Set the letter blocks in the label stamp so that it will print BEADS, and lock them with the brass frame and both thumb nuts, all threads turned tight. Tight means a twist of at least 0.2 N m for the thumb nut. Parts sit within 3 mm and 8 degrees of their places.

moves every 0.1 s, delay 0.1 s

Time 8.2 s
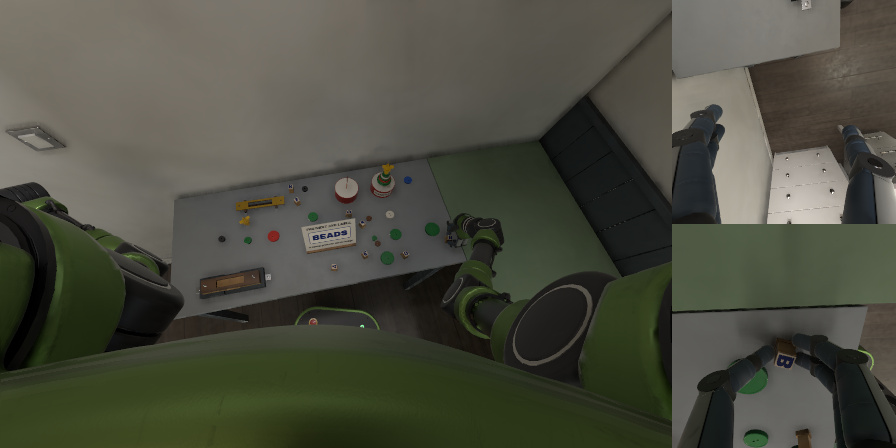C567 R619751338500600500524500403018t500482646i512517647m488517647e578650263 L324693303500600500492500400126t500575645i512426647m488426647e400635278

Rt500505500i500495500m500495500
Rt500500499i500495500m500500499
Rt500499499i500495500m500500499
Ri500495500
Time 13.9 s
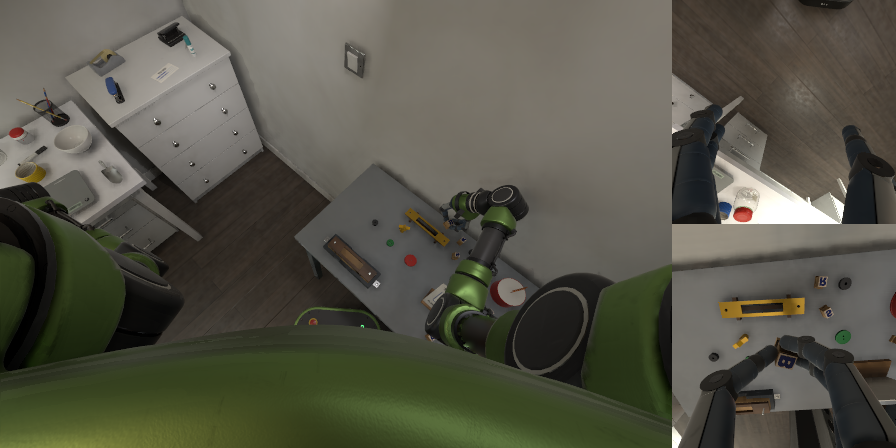C567 R602710338500600500573500432008t500485645i512504645m488516647e568653253 L324693303500600500492500400126t500575645i512426647m488426647e400635278

R483503491503479498500
R475504488505467497500
R470505487507458496500
R468506486509452494500t500502500m500493498
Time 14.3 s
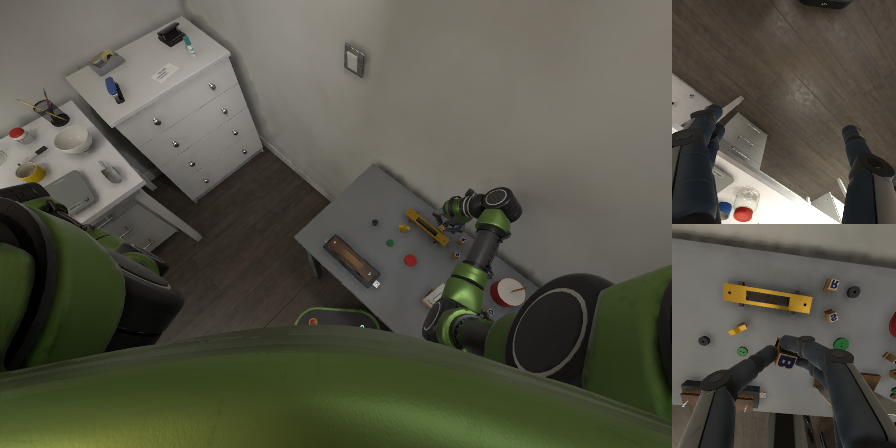C567 R596711336503600504588500452008t500485645i512504645m488516647e566654251 L324692303500600500492500400126t500575645i512426647m488426647e400635278

R469506485510449492500
R470506486511448490500
R472506486511448488500
R473506486512448486500
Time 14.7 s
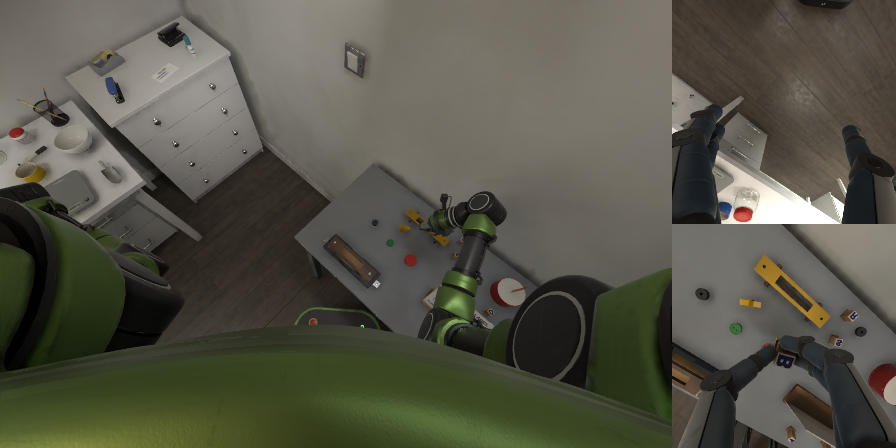C567 R586713332507598518600492506009t500484645i512504645m488515646e563654246 L324693303500600500492500400126t500575645i512426647m488426647e400635278

R475505487512449485500t500505499
R475505487510449483500
R475504488509449482500
R476504488505449481500
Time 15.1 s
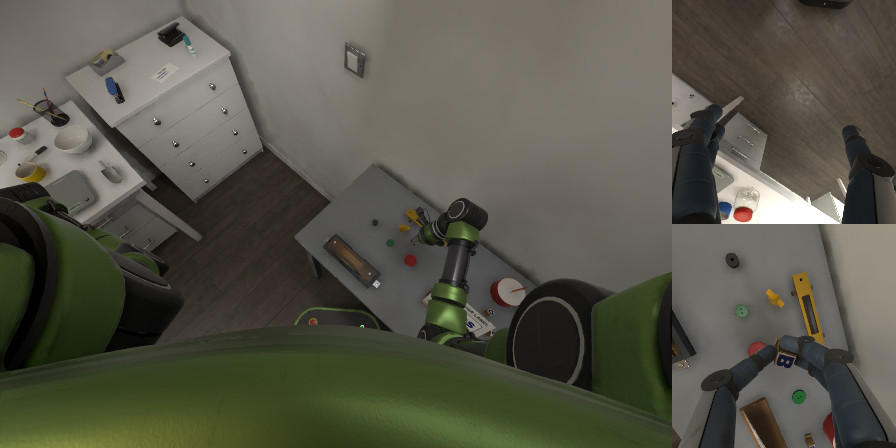C567 R578715329509593535578472556009t500484646i512504645m488515647e559655238 L324693303500600500492500400126t500575645i512426647m488426647e400635278

R477504489502449481500
R477505489499449480500
R477504490498449480500
R477504489498449480500
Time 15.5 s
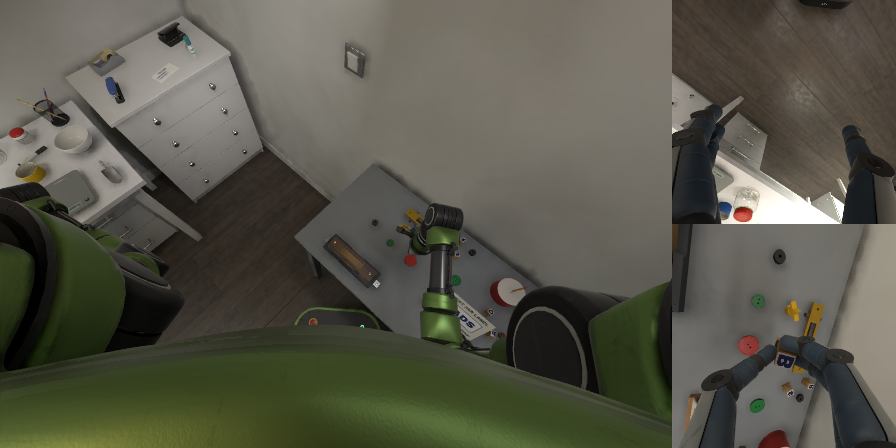C567 R570716326507591542529458586008t500484646i512504645m488515647e559654233 L324693303500600500492500400126t500575645i512426647m488426647e400635278

R477504489498449480500
R478504490495449481500
R478504490492449481500
R478504491489449482500
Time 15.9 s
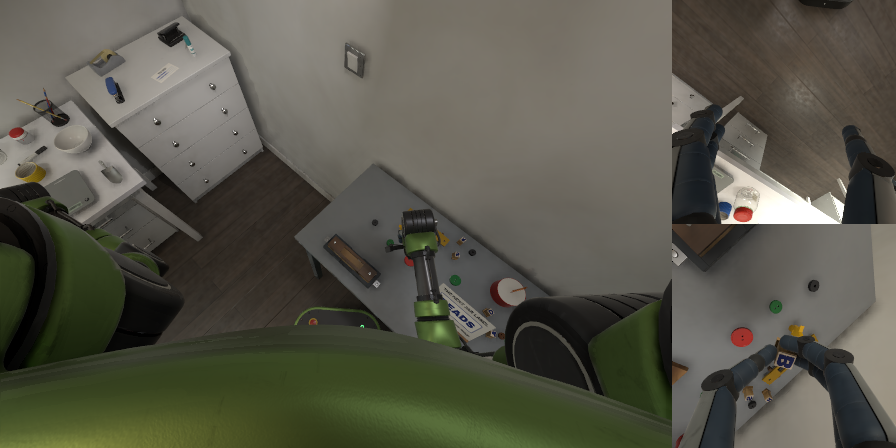C567 R562718323503591541469462587008t500484646i512504645m488515647e560654229 L324693303500600500492500400126t500575645i512426647m488426647e400635278

R478504491488449483500
R478504491486449484500
R478504491486449485500
R477503491486449487500
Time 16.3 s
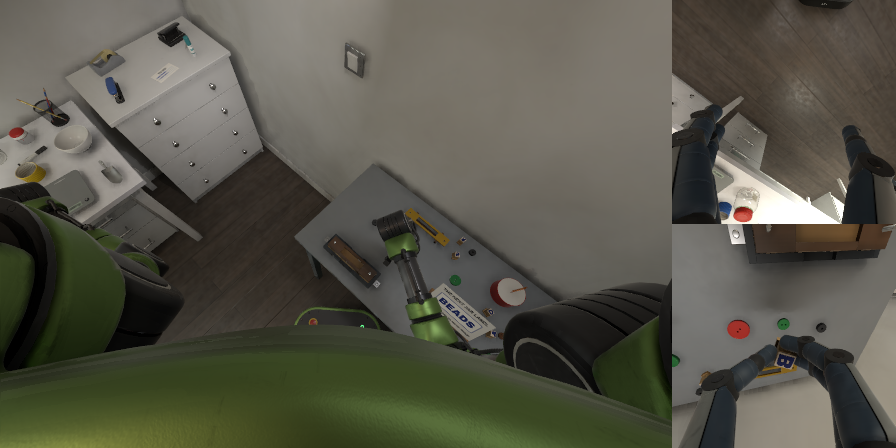C567 R555719320501596529421483558008t500484646i512504645m488515647e563654230 L324693303500600500492500400126t500575645i512426647m488426647e400635278

R477503491487448488500
R476504490488447489500
R476504489489447490500
R475505489490446492500
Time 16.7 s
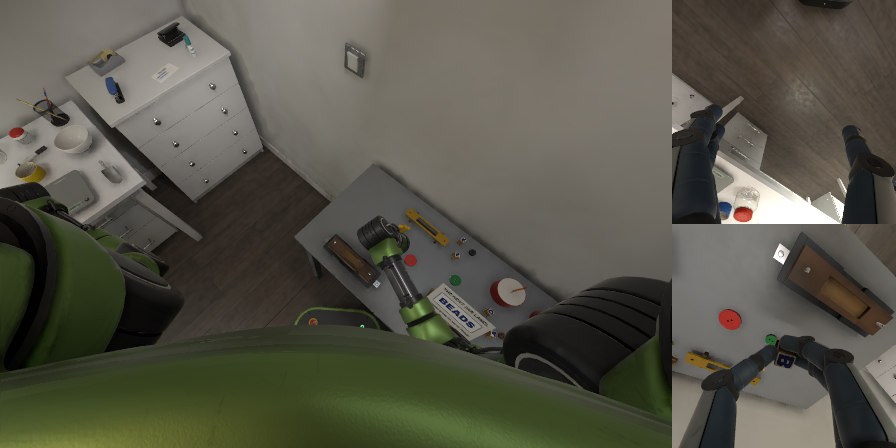C567 R547721317501599515400500506008t500484646i512504645m488515647e564654232 L324693303500600500492500400126t500575645i512426647m488426647e400635278

R473505488492446493500
R471506487493446494500
R470506487495446495500
R469509486496447496500
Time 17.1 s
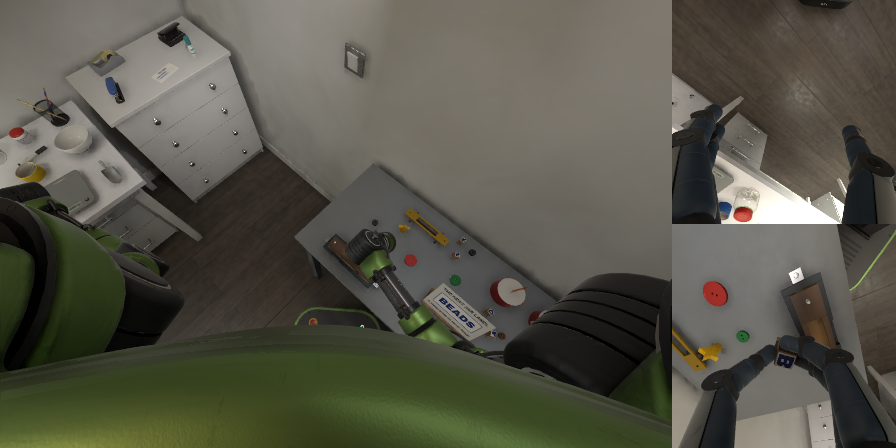C567 R538722313503600506415506448008t500484646i512504645m488515647e567654229 L324693303500600500492500400126t500575645i512426647m488426647e400635278

R469513486497450497500
R475517488498460498500
R482519491499471499500
R491516495499483500500
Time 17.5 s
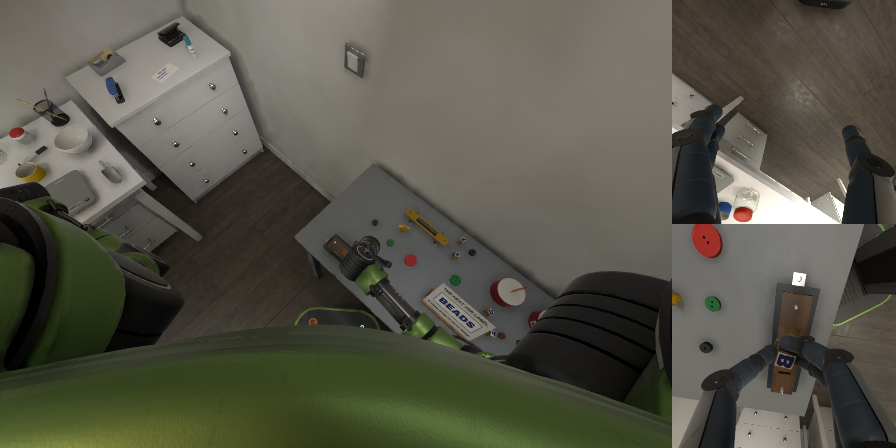C567 R529727310505600505452506412008t500484646i512504645m488515647e571653227 L324693303500600500492500400126t500575645i512426647m488426647e400635278

R496511497
R499506499
R500503499
hold
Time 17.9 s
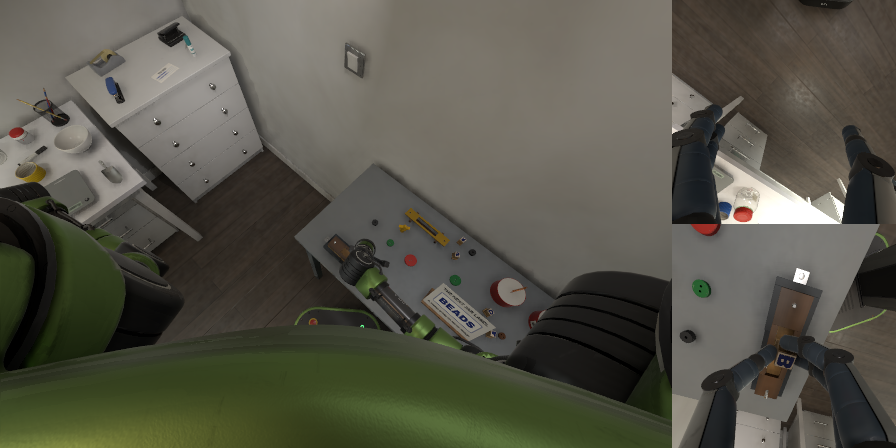C567 R527730309504600504462506408008t500484646i512504645m488515647e572653227 L324693303500600500492500400126t500575645i512426647m488426647e400635278

hold
R501500499
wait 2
R501507502500498498500
R500515504500495497500
R501521503
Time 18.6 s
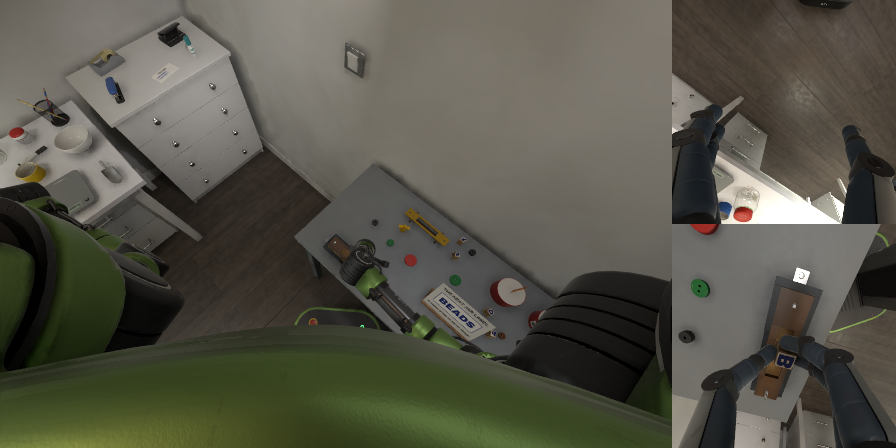C567 R527731309505600504462506408008t500484646i512504645m488515647e572653227 L324693303500600500492500400126t500575645i512426647m488426647e400635278

R503522499
R503518498500499499500
R502513498
R500508498
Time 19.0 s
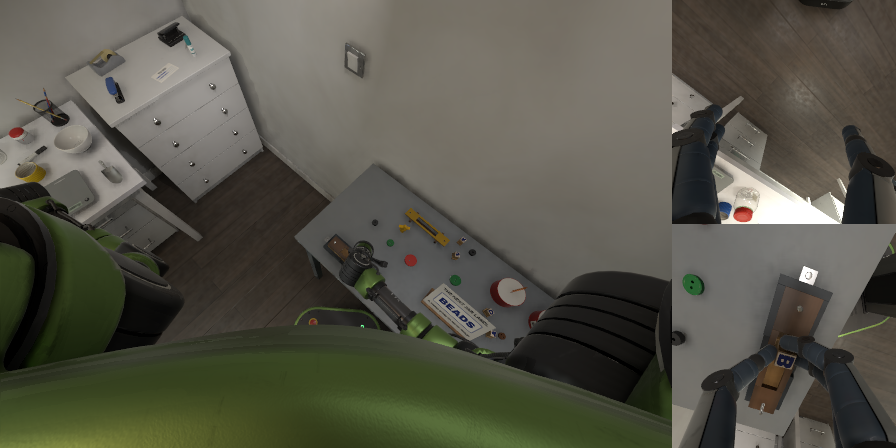C567 R527738310507600504466506406008t500484646i512504645m488515647e570653229 L324693303500600500492500400126t500575645i512426647m488426647e401635278

hold
R499502497
R499501497500500501500
R501502498498500502500
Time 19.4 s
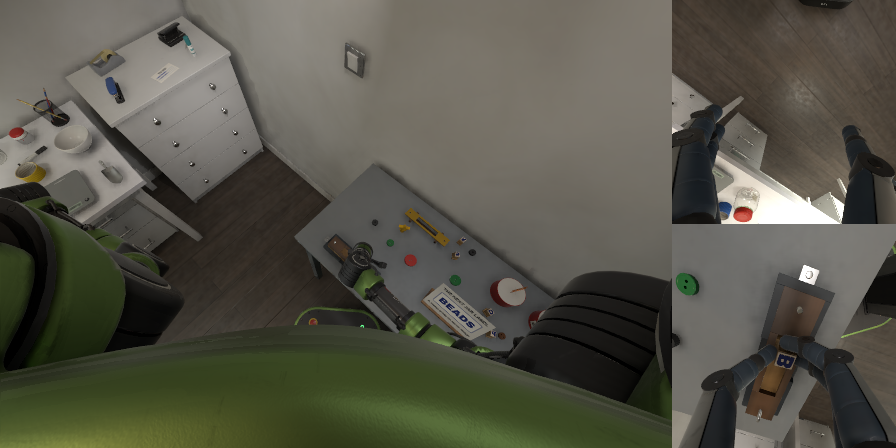C567 R527740310507600504466506406008t500484646i512504645m488515647e570654230 L324693303500600500492500400126t500575645i512426647m488426647e400635278

R502503499496500504500
R504504500494500506500
R505504501494500506500
R505503500495500505500
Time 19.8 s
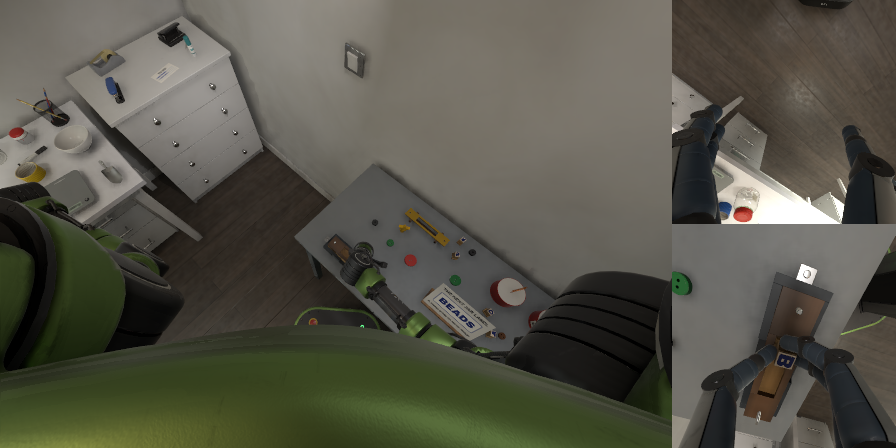C567 R527741309504600501466502406008t500484646i512504645m488515647e569654229 L324693303500600500492500400126t500575645i512426647m488426647e400635278

R504502499
hold
hold
hold
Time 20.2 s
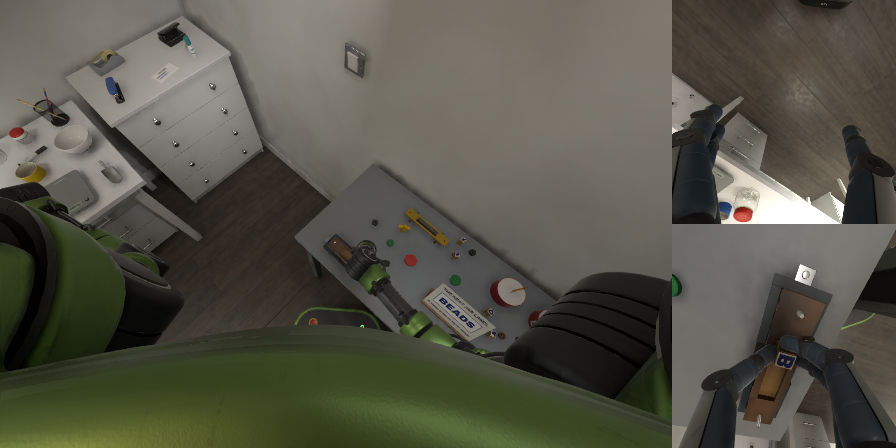C567 R528742310499600496466496406008t500484646i512504645m488515647e568654229 L324693303500600500492500400126t500575645i512426647m488426647e400635278

Rt500503498m500496498
Rt500501500m500499500
Rt500499500i500501500m500501500
Rt500498500i500503500m500502500
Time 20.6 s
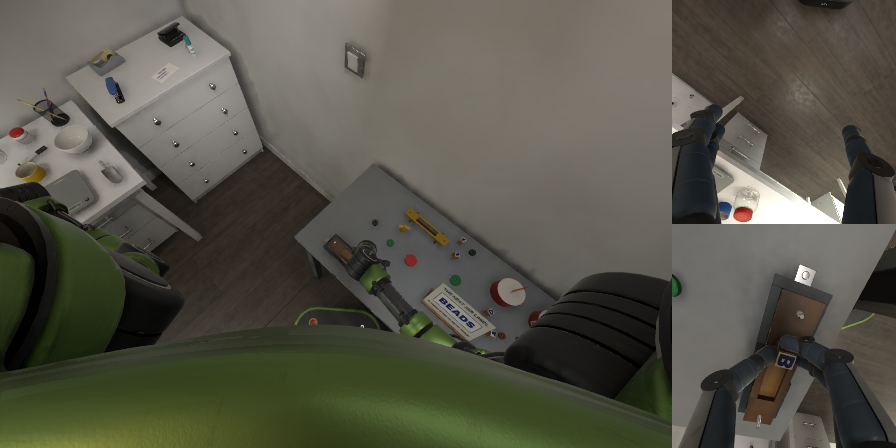C567 R528742309499600496466496406009t500484645i512504645m488516647e568654229 L324693303500600500492500400126t500575645i512426647m488426647e401635278

Rt500496500i500504500m500503500
Rt500495500i500505500m500504500
Rt500494500i500514501m500506500
Rt500496500m500503500
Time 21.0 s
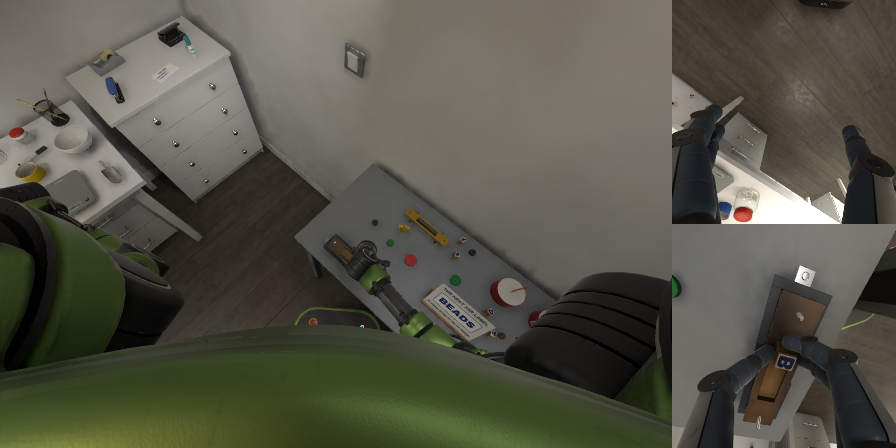C567 R528742309500600496466496406016t500480646i512508645m488519647e568654229 L324693303500600500492500400126t500575645i512426647m488426647e400635278

Rt500498500i500511502
hold
R500499499
R500492499
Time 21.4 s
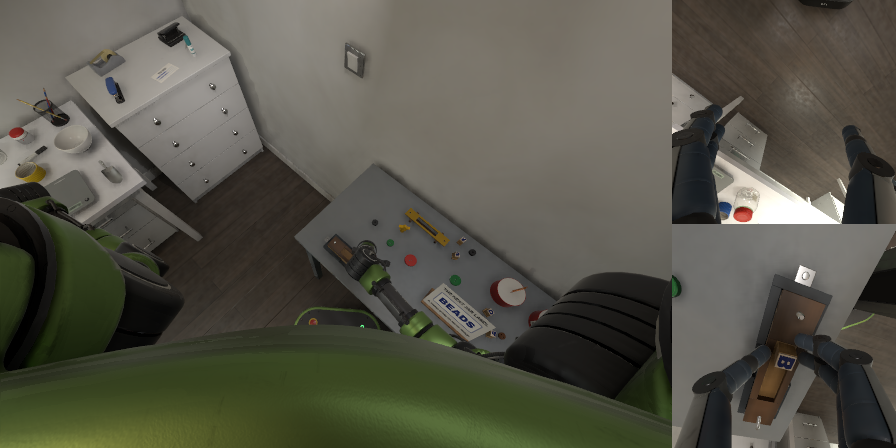C567 R528742309500600496466496406028t500477646i512521646m488522647e568654229 L324693303500600500492500400126t500575645i512426647m488426647e400635278

R500481499
R501462500
R502445502501502500500
R514437504500509501500
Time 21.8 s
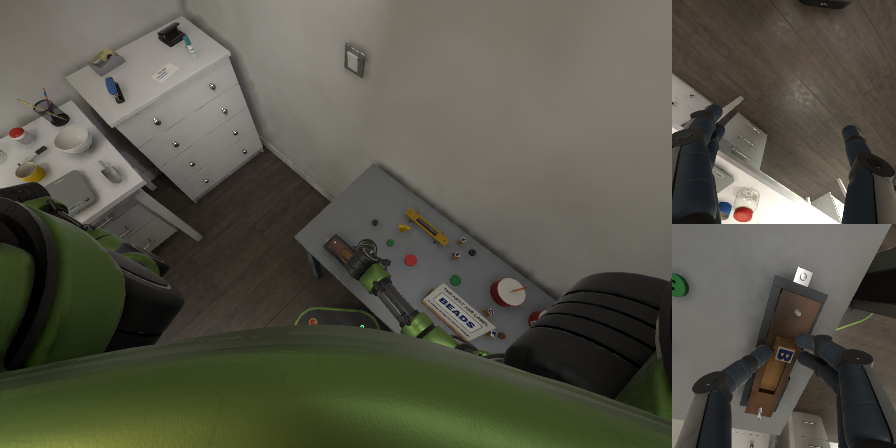C567 R528737309500600496466496406028t500477646i512521647m488522647e569653227 L324693303500600500492500400126t500575645i512426647m488426647e400635278

R530440505498519502500
R550457507497532504500
R566476507496543505500
R576491504496550506500
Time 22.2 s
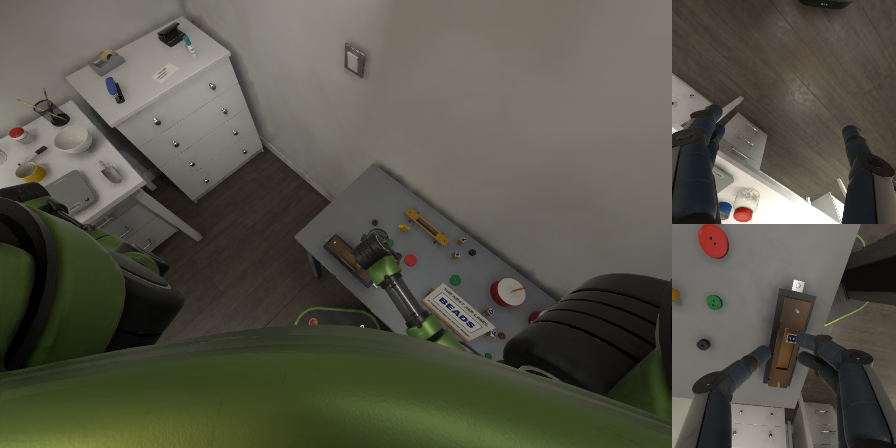C567 R535718312497600496451495413028t500477646i512521647m488522647e570652223 L324693303500600500492500400126t500575645i512426647m488426647e400635278

R580498499497553505500
R580501493498554505500
R579501486498554505500
R578501480498555504500
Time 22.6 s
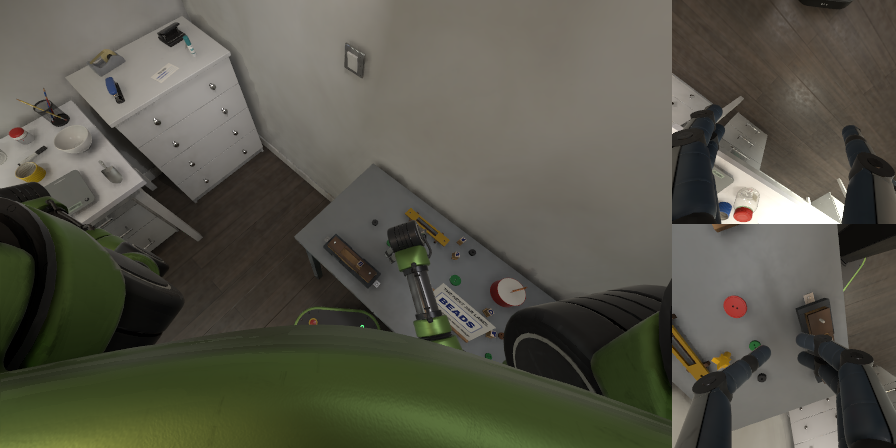C567 R559716312487599497413487452028t500477646i512521647m488522647e563652220 L324693303500600500492500400126t500575645i512426647m488426647e400635278

R576501474499555504500
R573501467499555503500
R569501461499555503500
R565501455499555502500
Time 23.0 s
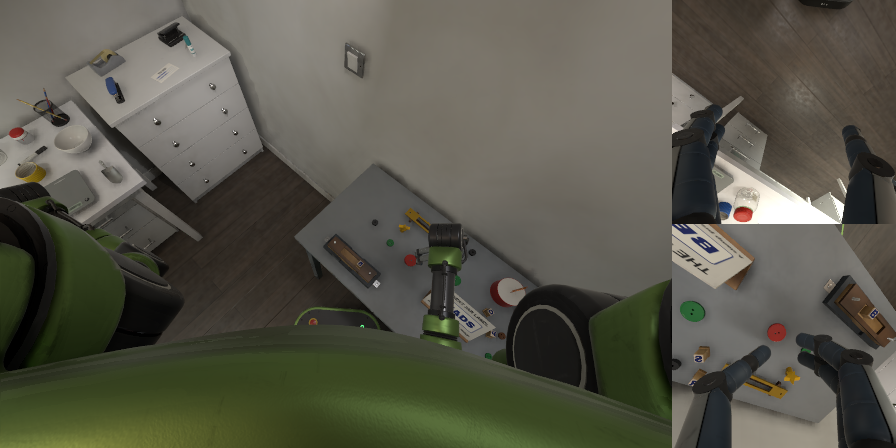C567 R583716305481598505402480510028t500477646i512521647m488522647e555652221 L324693303500600500492500400126t500575645i512426647m488426647e400635278

R561501450499555502500
R556501445498555502500
R550501441498555502500
R544500436498555502500
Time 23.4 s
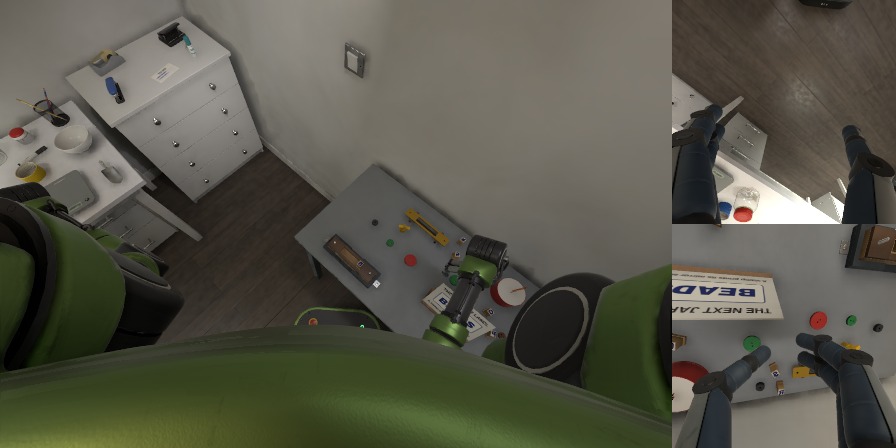C567 R602716291484597516426477563028t500477646i512521647m488522647e547652224 L324693303500600500492500400126t500575645i512426647m488426647e400635278

R538500432498556502500
R532500429497556502500
R525500427497555502500
R517500425497555503500
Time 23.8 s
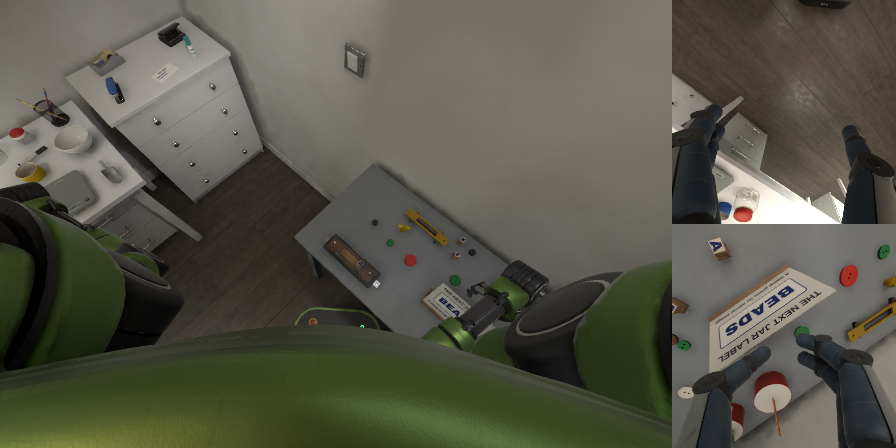C567 R615716271492597522476477594028t500477646i512521647m488522647e542652230 L324693303500600500492500400126t500575645i512426647m488426647e400635278

R510500424497555503500
R502502424496555504500
R497507426496553504500
R495527439496544503500
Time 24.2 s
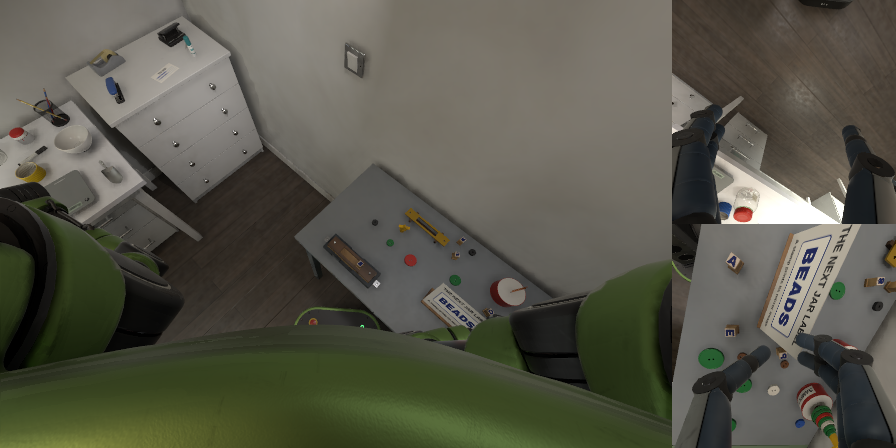C567 R619716247502598522535479591028t500477646i512521647m488522647e539652238 L324693303500600500492500400126t500575645i512426647m488426647e400635278

R496549455496532503500
R497565473497519502500
R498570486
R497558495499504500500
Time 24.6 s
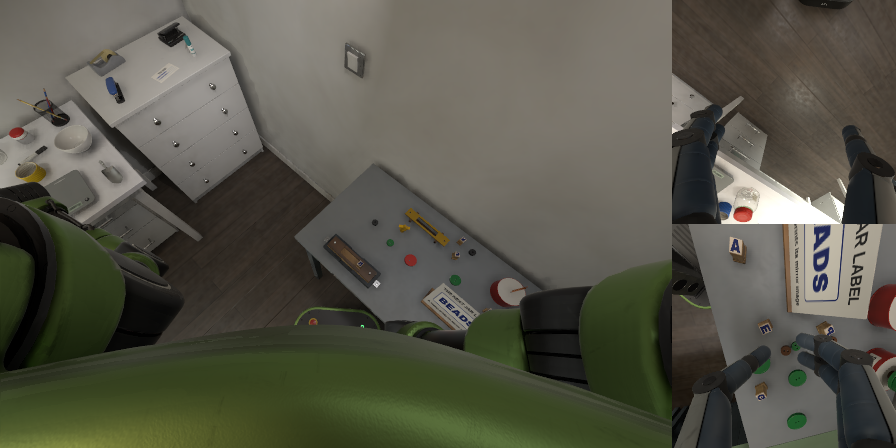C567 R618728231507598517568483571028t500477646i512521647m488522647e543653243 L324693303500600500492500400126t500575645i512426647m488426647e400635278

R497542499
R498525500
R498514500
hold
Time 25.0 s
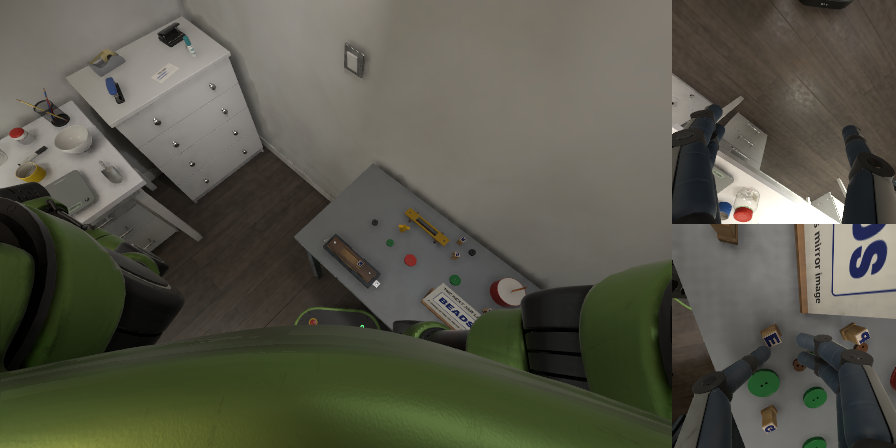C567 R617743230507598516571484569028t500477646i512521647m488522647e546654243 L324693303500600500492500400126t500575645i512426647m488426647e400635278

R500503499
hold
hold
hold
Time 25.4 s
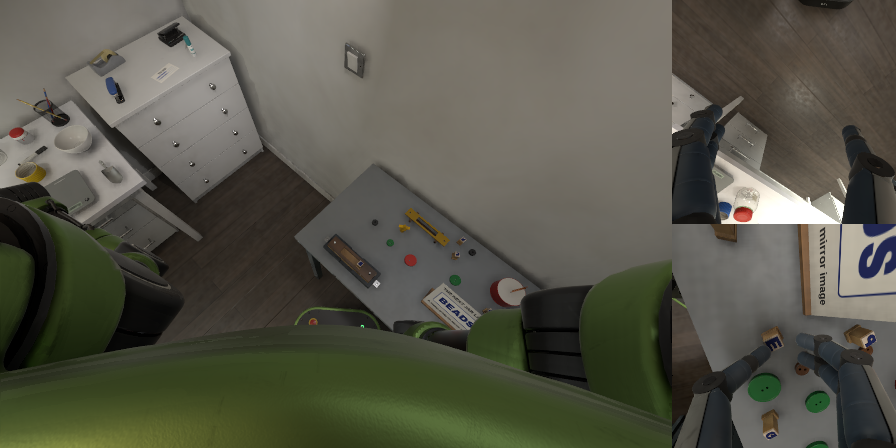C567 R617745230507598516571484569028t500477646i512521647m488522647e546654243 L324693303500600500492500400126t500575645i512426647m488426647e400635278

R499503496501501500500
R497507494501502500500
R496512493500503501500
R497516493500504501500
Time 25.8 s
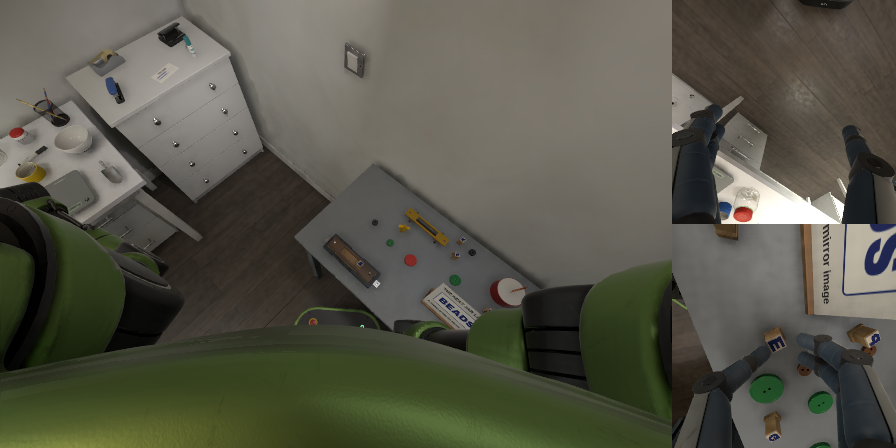C567 R616746229508598516572483568028t500477646i512521647m488522647e546654243 L324693303500600500492500400126t500575645i512426647m488426647e400635278

R499515495
R500512497
hold
R500504499
